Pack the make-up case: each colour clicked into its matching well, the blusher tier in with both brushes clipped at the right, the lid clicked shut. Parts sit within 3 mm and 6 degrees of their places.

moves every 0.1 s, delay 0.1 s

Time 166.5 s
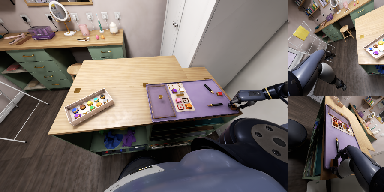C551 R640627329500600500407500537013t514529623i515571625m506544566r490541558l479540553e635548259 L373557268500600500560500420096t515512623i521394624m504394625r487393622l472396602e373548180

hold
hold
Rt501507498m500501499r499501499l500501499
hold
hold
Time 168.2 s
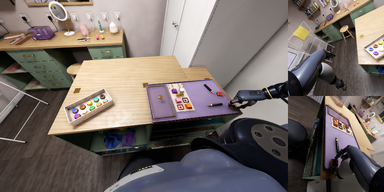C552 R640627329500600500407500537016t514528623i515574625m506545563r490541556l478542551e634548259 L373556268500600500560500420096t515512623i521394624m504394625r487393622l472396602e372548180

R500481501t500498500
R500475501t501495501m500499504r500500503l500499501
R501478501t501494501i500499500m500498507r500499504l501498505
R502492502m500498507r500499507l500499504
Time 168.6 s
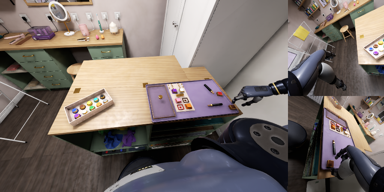C551 R641617329500600500407500537021t515523624i515575625m506543567r490541559l478541553e634545256 L373556268500600500560500420096t515512623i521394624m504394625r487393622l472396602e372548180

R502503502t500497500m500500506l501498504
R501504502t500498500m500501504r500500504l501498503
Rm500501503l501499503
R500500500r500500502
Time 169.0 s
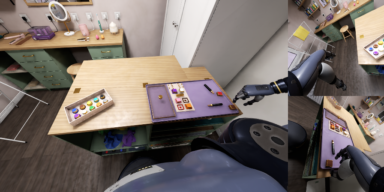C552 R641618330500600500407500537024t515520624i515574625m506543573r490540564l479538557e634546257 L373556268500600500560500420096t515512623i521394624m504394625r487393622l472396602e372548180

hold
R499501500500498500500m500500501r500500501l500500501
R497503500500492500500l500500501
R495505500500486500500
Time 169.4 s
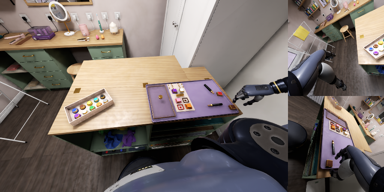C551 R641618330500600500405500532024t515519624i515574625m506544574r490540566l479539559e634546259 L373556268500600500560500420096t515512623i521394624m504394625r487393622l472396602e372548180

R495505500500483500500
R495506500500483500500
R497507500500484500500
R498509500500488500500
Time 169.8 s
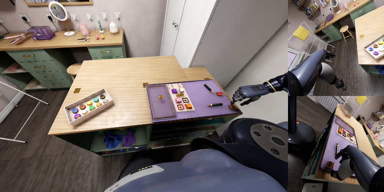C551 R639621330500600500400500508024t515519624i515574625m506544574r490540566l479539559e634548265 L373556268500600500560500420096t515512623i521394624m504394625r487393622l472396602e372548180

R499512500499494500500
R500512500
R500510500
R500507499t500504500i499496500
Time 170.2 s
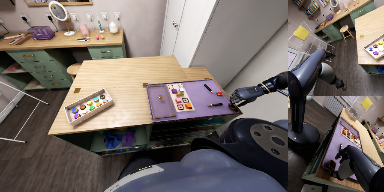C552 R639626330500600500400500502024t515519624i515574625m506544574r490540566l479539559e634549268 L373556268500600500560500420096t515512623i521394624m504394625r487393622l472396602e372548180

R500505500
R500504500t500504500i500496500
Rt500503500i500495500
R500501500t500503500i500495500
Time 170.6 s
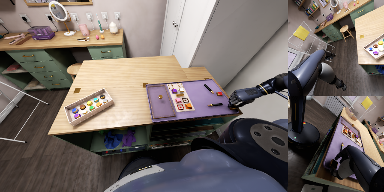C551 R639628330500600500400500502018t515523624i515570625m507544574r490540566l479539559e634549269 L373556268500600500560500420096t515512623i521394624m504394625r487393622l472396602e372548180

Ri500495500
Rt500504500i500495500
Ri500499500
Rt500504500i500501500
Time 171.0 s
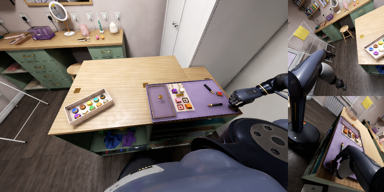C551 R639627330500600500400500502015t514524624i515565626m507544574r490540566l479539559e634549269 L373556268500600500560500420096t515512623i521394624m504394625r487393622l472396602e372548180

Ri501495499m500500499
Rt501507498i501490497m500500497r500500498l500501498
R499500500t502511497i502487496r500500497l501500497
R499497500t502512497m500500497r500500497l501501497
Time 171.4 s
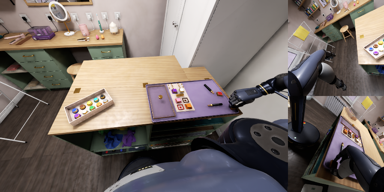C551 R639627330500600500400500502014t514524624i515563625m507544572r490540564l479539557e634549269 L373556268500600500560500420096t515512623i521394624m504394625r487393622l472396602e372548180

R500492500i502490497m500500497r500500497l501501498
R499484500500499500500m500500497r500500497l500500498
R493476501m500500497r500500497l500500498
R482471504500499500500
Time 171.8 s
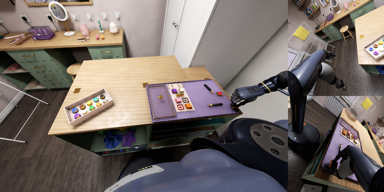C552 R637621330500600500400500502014t515525624i516563625m507544568r490540561l479540554e634548266 L373556268500600500560500420096t515512623i521394624m504394625r487393622l472396602e372548180

R470472506500498500500m500500497r500501497l500501498
R459480508500498500500
R453489510500498501500m500500497r500501498l500501498
R452496510500498501500
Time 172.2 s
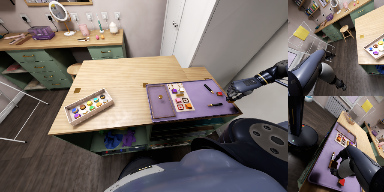C551 R623612333500600500400500499014t515525624i516563625m507544566r490541558l478541552e634546263 L373556268500600500560500420096t515512623i521394624m504394625r487393622l472396602e372548180

R451499510500498501500m500501498r500501498l500501499
R450499509500498500500
R450499510500498500500
R451500510500498501500
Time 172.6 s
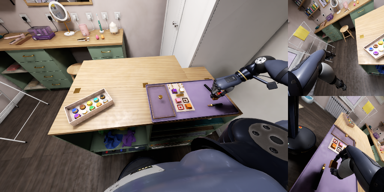C551 R602611337501600500400501496014t515525624i516563625m507545563r490542556l478542551e634546266 L373556268500600500560500420096t515512623i521394624m504394625r487393622l472396602e372548180

R451501510500498501500
R451502510500498500500
R454503509501498500500
R460506508501498501500
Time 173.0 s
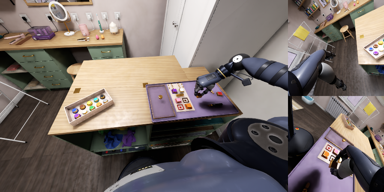C552 R578612342501600500400500492014t515525624i516563625m507545563r490542556l478542551e632549277 L373556268500600500560500420096t515512623i521394624m504394625r487393622l472396602e372548180

R470509506
R483510503
R493508501
R498504500500500500500
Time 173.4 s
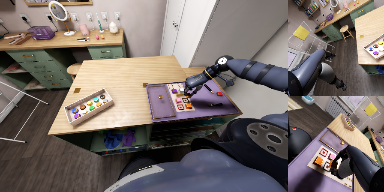C552 R569616344500600500400500491014t515525624i516563625m507545563r490542556l478542551e630550283 L373556268500600500560500420096t515512623i521394624m504394625r487393622l472396602e372548180

hold
hold
R499508501496502495500
R499516501492504489500t501515496i501487496r499501500
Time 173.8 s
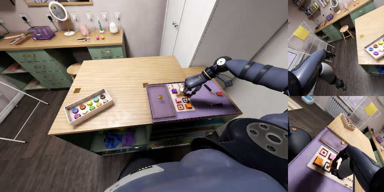C551 R569618344503600497400503492014t515525624i516563625m507545563r490542556l478542551e629551285 L373556268500600500560500420096t515512623i521394624m504394625r487393622l472396602e372548180

R498516502491503488500t502516496
R498512502492501490500i502486496
R498509501495500494500
R499506500
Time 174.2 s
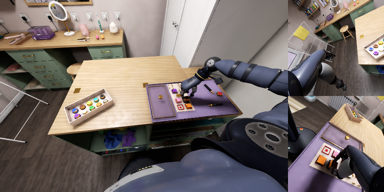C552 R569624344517598486401516494013t516526624i515564625m507545563r490543556l478542551e626554292 L373556268500600500560500420096t515512623i521394624m504394625r487393622l472396602e373548180

R500503500
R499501501
R498501502501500501500
R498501501502500503500
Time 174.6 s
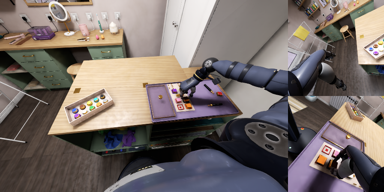C551 R568625345516598486401516494013t516526624i515564625m507545563r489543556l478542551e626554293 L373556268500600500560500420096t515512623i521394624m504394625r487393622l472396602e372548180

R500502499505500506500
R503502498507500508500
R504504497508500510500
R504505496508500510500
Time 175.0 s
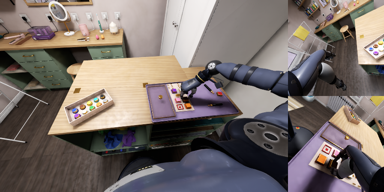C551 R568626345507600494400507495013t516526624i515564625m507545563r489543556l478542551e627553290 L373556268500600500560500420096t515512623i521394624m504394625r487393622l472396602e372548180

R503505498505500506500t500515496
R501505499
hold
R501504500
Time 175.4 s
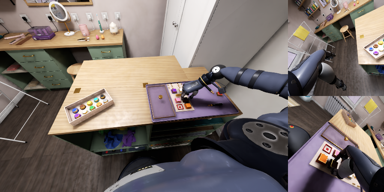C551 R569627344500600500400500495013t516526624i515564625m507545563r489543556l478542551e629551285 L373557268500600500560500420096t515512623i521394624m504394625r487393622l472396602e373548180

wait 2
R501503500t500511498i502488497
R501501500t500504499i501496499
R501498500t500499500i500501500
R501493500t500498500i500502500
R501485500500504500500t500497500i500503500
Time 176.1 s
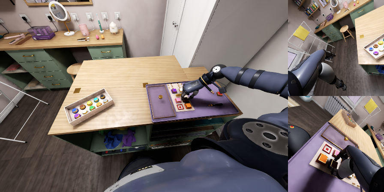C552 R569626344500600500400500495016t515525624i515566626m507545563r489543556l478542551e629551285 L373556268500600500560500420096t515512623i521394624m504394625r487393622l472396602e372548180

R502479500500509500500t500500499i500499500
R507478501500513500500t500498500i500505500m500499504r500499504l500500502
R513481502500517500500m500500506l501498505e506495480
R519486504500519500500m500500506r501497504l500499503e506496477
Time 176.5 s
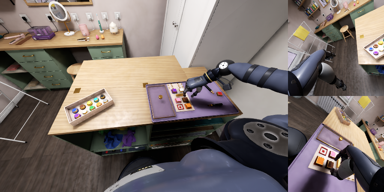C551 R572618345500600500401500510018t515523624i515569626m507544566r490542558l478542552e631549280 L373556268500600500560500420096t515512623i521394624m504394625r487393622l472396602e373548180

R522490504500519500500m499500506r500499505l501498505
R523493504500518500500m499499505r500499505
R523495504500518500500t500499501i500501500m500500502r500501503
R524496505500519500500m500500502r500500502l500500502
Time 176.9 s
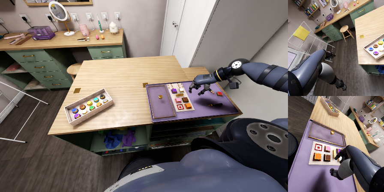C551 R581613346500600500407500538021t515522624i516572625m506544573r490540565l479539558e633546271 L373556268500600500560500420096t515512623i521394624m504394625r487393622l472396602e372548180

R524498505500519500500t500499500
R524499505500519500500
R524500504500518500500
R524500504500518500500
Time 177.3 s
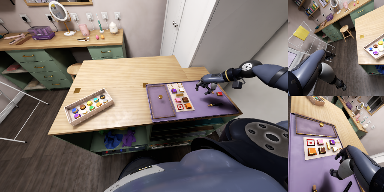C551 R593613349499600500424500565022t515521624i516573626m506544574r490540566l478539560e634543262 L373556268500600500560500420096t515512623i521394624m504394625r487393622l472396602e372548180

R524500504500518499500t500499500i500501500
R524499505500519499500
R524500505500519500500
R524500504500519500500
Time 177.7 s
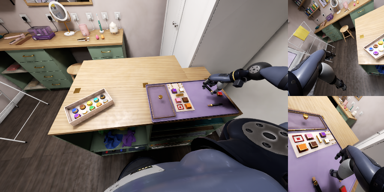C551 R602612350500600500443500582023t515520624i516574626m506544574r490540566l478539560e634540259 L373556268500600500560500420096t515512623i521394624m504394625r487393622l472396602e372548180

R524500504500518500500
R524500505500518500500
R524500505501519499500t500499500
R523501505501519499500
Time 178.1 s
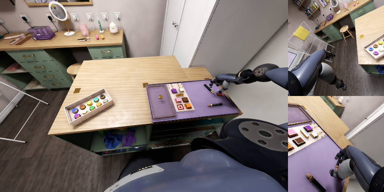C551 R613613353499600500468500595024t515520624i516574626m506544574r490540566l478539560e633536257 L373556268500600500560500420096t515512623i521394624m504394625r487393622l472396602e372548180

R523502504500518500500i499501500
R524502505500518500500e498493504
R525503505500519499500e498493505
R523505504500519500500
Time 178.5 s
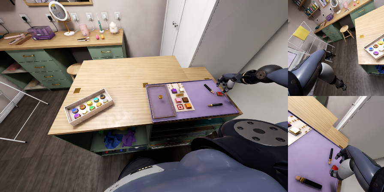C551 R624614355500600500499500600025t515519624i515574626m506544574r490540566l478539560e632530259 L373556268500600500560500420096t515512623i521394624m504394625r487393622l472396602e372548180

R522506504500518500500
R516508503500512500500
R510509502500505500500
R505507501
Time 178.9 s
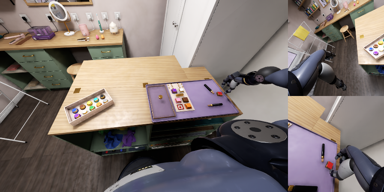C552 R632617356499600500517500599025t515519624i515574626m506544574r490540566l478539560e631530262 L373556268500600500560500420096t515512623i521394624m504394625r487393622l472396602e372548180

hold
R500500499500500499500
hold
hold
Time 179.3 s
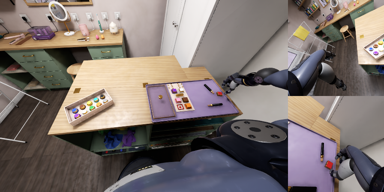C551 R632618356500600500517500599025t515519624i515574626m506544574r490540566l478539560e631530262 L373556268500600500560500420096t515512623i521394624m504394625r487393622l472396602e372548180

R499503502
R499508503
R499514503500499500500
R499517502
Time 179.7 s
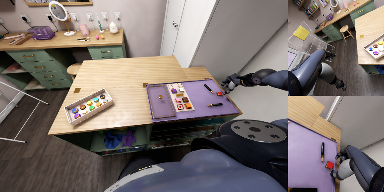C551 R632621357500600500517500599025t515519624i515574626m506544574r490540566l478539560e632532264 L373556268500600500560500420096t515512623i521394624m504394625r487393622l472396602e372548180

R499516501
R500513500t500504500i500495500
R500509500t500505500i500494500
R500505500i500494500
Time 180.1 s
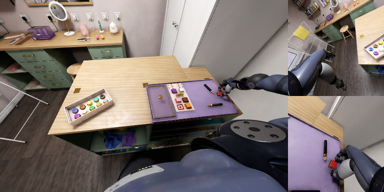C552 R631627357500600500516500599020t515522624i515571626m506544574r490540566l478539560e632534267 L373556268500600500560500420096t515512623i521394624m504394625r487393622l472396602e372548180

R500503500t500504500i500494500
Rt500503500i500494500
Rt500503500i500494500
Rt500501500i500497499
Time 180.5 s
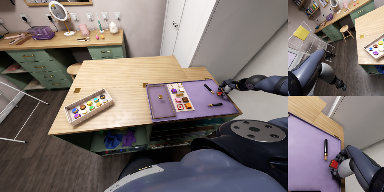C551 R631628357500600500516500599015t515525624i515566626m506544574r490540566l478539560e632534267 L373556268500600500560500420096t515512623i521394624m504394625r487393622l472396602e372548180

Rt500505499i501494498m500500499r500500499l501500499
Rt501510498i502490497m500500497r500500497l501500497
Rt501512497i502489497
Rt501513497i501489497m500500497r500500497l501500497
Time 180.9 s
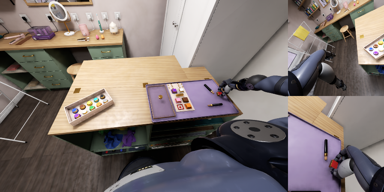C552 R631628357500600500516500599013t515526624i516564625m506544572r490540563l479539557e632534267 L373556268500600500560500420096t515512623i521394624m504394625r487393622l472396602e372548180

Rm500500497r500500497
R500497500t501512497m500500497l500500498
R500493500m500500497r500500497l500500498
R499486499500496500500
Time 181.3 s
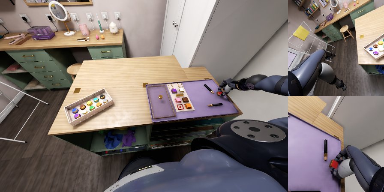C552 R631627357500600500516500599013t515526624i515564625m506544569r490540561l479539555e632534267 L373556268500600500560500420096t515512623i521394624m504394625r487393622l472396602e372548180

R497480499500492500500i502488497m500500497r500501497l500501498
R493477497500487500500
R488477495500484500500m500500497r500501498l500501498
R482481494500482500500
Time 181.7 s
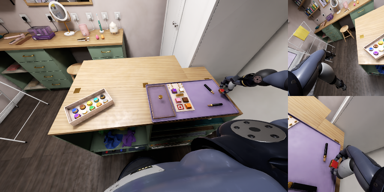C552 R629618356500600500502500600013t515526624i515564626m506544565r490541558l479540553e632531264 L373556268500600500560500420096t515512623i521394624m504394625r487393622l472396602e372548180

R478486492500481500500
R476490491500482501500m500501498r499501499l500501499
R475493491500482501500
R474496491500482500500
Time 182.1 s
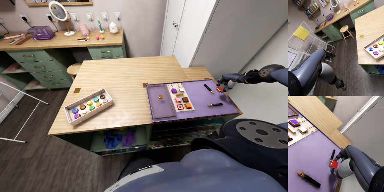C551 R620612353500600501475499597013t515526624i515564626m506545563r490541556l478541551e632533257 L373556268500600500560500420096t515512623i521394624m504394625r487393622l472396602e372548180

R474498491499482500500r500502499
R474499490499482500500
R474499491500482500500
R474500490500483500500
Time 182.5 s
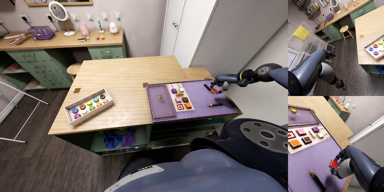C552 R607611348500600500447500585013t515526624i515564626m506545562r490543555l478542551e633537255 L373556268500600500560500420096t515512623i521394624m504394625r487393622l472396602e372548180

R474500490500483501500
R474500491500482501500
R474500491500482500500
R474500491500482500500
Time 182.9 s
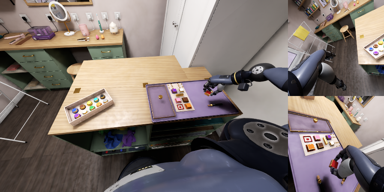C551 R595611344500600501426500567013t515526624i515564626m506545562r490543555l478542551e634540257 L373556268500600500560500420096t515512623i521394624m504394625r487393622l472396602e372548180

R474500490499482500500
R474500490499482500500
R474500491500483500500
R474500491500483501500
